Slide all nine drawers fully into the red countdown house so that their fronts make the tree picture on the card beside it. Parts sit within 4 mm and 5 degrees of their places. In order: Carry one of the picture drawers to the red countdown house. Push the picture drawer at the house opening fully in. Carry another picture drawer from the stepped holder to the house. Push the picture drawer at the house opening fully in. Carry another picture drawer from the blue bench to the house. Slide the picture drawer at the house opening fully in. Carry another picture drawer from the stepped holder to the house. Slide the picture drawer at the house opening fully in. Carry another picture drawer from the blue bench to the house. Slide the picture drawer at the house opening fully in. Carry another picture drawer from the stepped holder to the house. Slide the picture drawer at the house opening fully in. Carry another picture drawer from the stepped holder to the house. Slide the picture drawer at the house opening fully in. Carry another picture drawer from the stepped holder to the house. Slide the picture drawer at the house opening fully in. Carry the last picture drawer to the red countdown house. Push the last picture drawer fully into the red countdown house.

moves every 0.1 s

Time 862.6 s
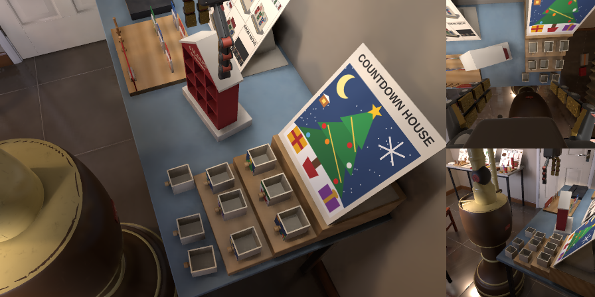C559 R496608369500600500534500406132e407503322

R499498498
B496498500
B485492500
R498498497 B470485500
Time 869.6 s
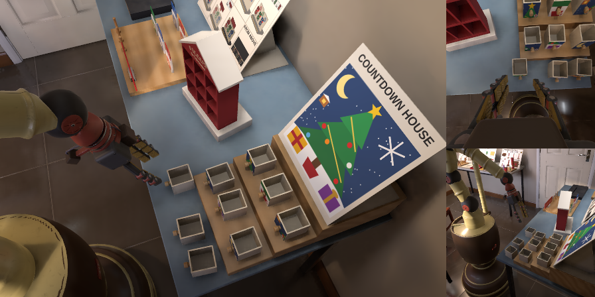C559 R458679346536593512533500405061e362560285

R500503499
hold
hold
hold
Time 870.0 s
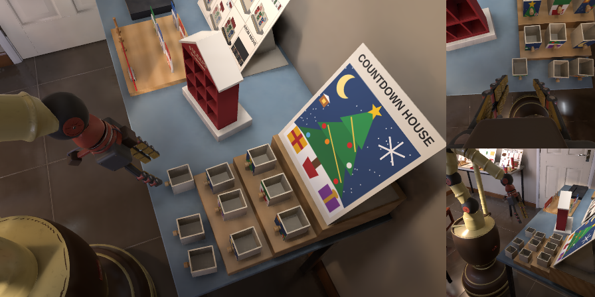C559 R458680346536593512533500405061e361562284

hold
R501503499
R503507500
R506515502
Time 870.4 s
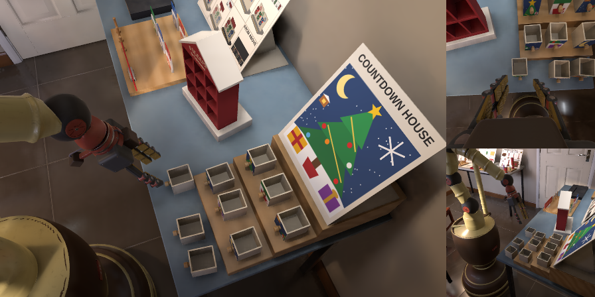C559 R459682347536593512533500405061e362562285

R509522503
R511527504
R511526504
R509525503
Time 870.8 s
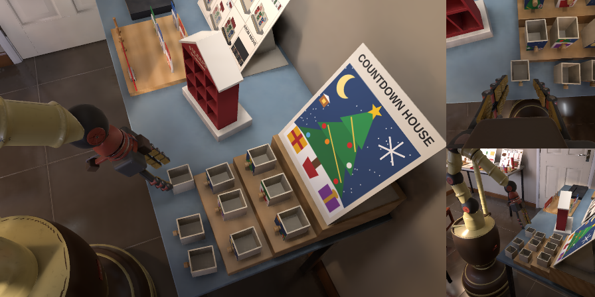C559 R463693349535593512533500405061e372563292

R508521502
R506515501
R503509500
R501503499500500500500
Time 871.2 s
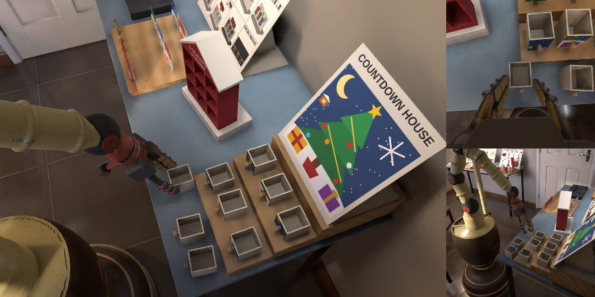C559 R466700350535593512532500405061e378565297

hold
hold
R500499499500500500480
hold
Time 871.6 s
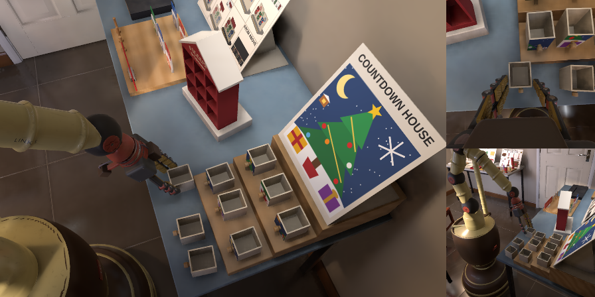C559 R466701350535593512532500405061e379565297

hold
hold
hold
hold
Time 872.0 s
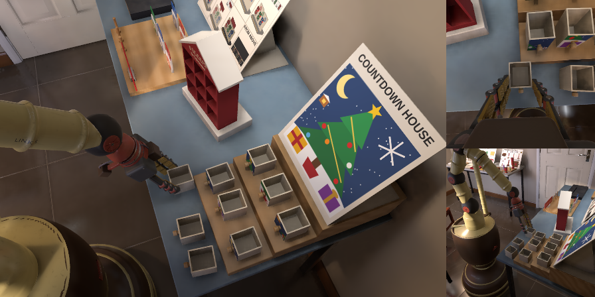C559 R466701350535593512532500405052e379565297

hold
hold
hold
hold
R497494500
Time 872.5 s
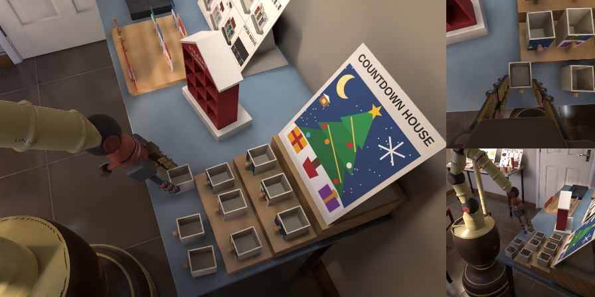C559 R466701350535593512533500405051e379565297

R493488503
R488478512
R486472522501499499500
R490470535501497498500
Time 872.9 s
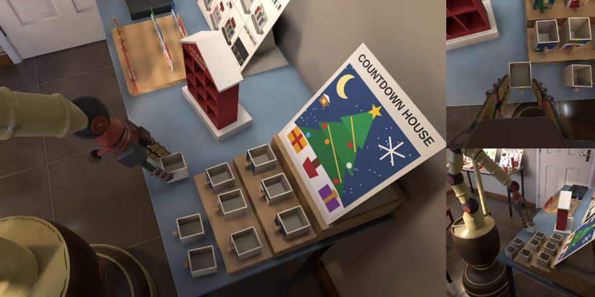C559 R462691357536592512533499406051e374564294

R497473545502496498500
R506477550502496497500
R511480551502495497500
R513480552503495496500
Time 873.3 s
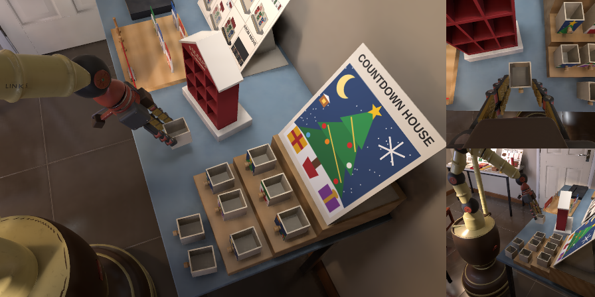C559 R465683378539591516539499408051e377564299

R513480551503496496500
R510482547502497497500
R508485541502497498500
R504489529
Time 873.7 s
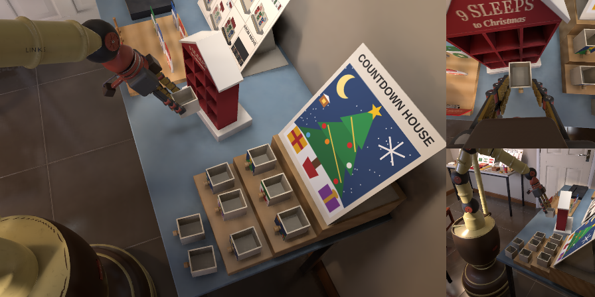C559 R469677395542589519542499409051e383565309

R502491517
R500494506
hold
R499499499
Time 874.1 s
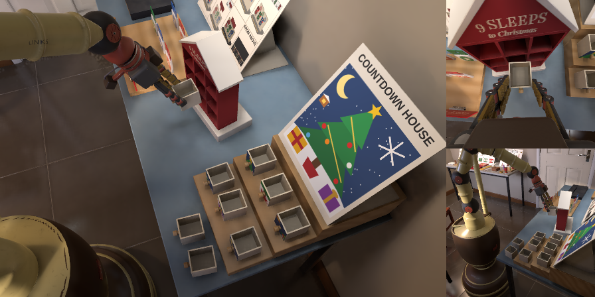C559 R470675400542588520543500410051e384565311

hold
hold
R501498501
R502498502500501500500
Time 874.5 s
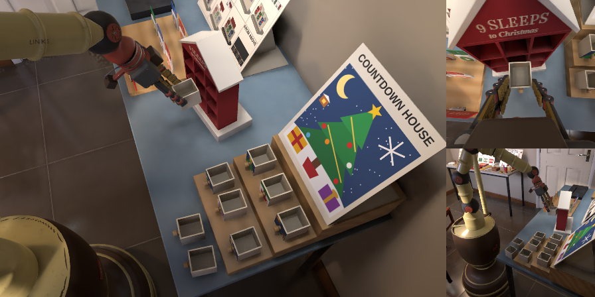C559 R470675401542589520543500410051e385566311

R503500504
R503501505
R504501505
R505500505500499500500
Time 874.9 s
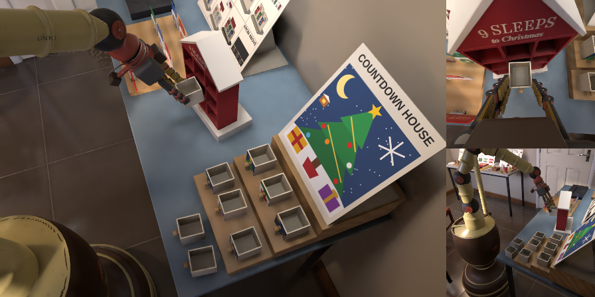C559 R472676403542589519543500409051e386566314

R509498503499496503500
R513496503497493505500
R516495505497493506500
R515496505497494505500
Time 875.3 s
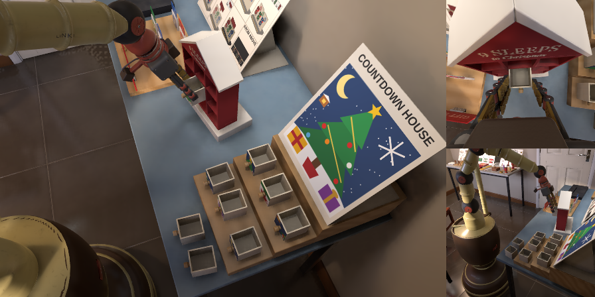C559 R478675405534592519550500413051e391567317

R508497503
R502498500500499501500
hold
hold
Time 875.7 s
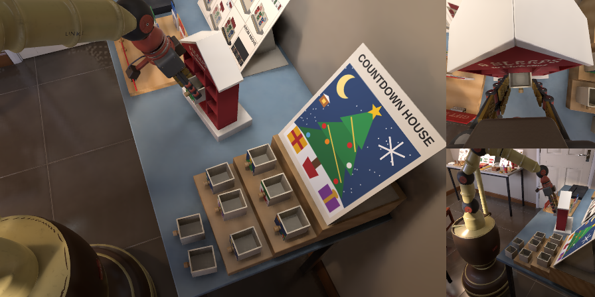C559 R479675406532593519552500414051e394568319

R500499499500500500514
R500499499500500500510
hold
hold
hold
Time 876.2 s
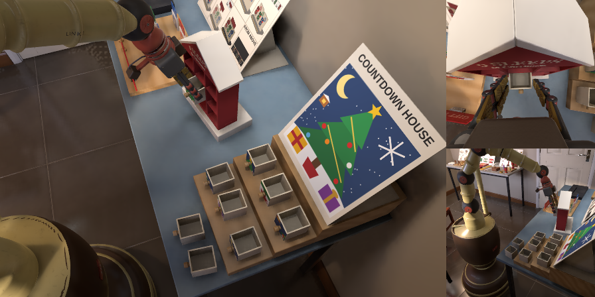C559 R479675406532593519552500414064e394568319

hold
R498498498
R495498496
R490500492
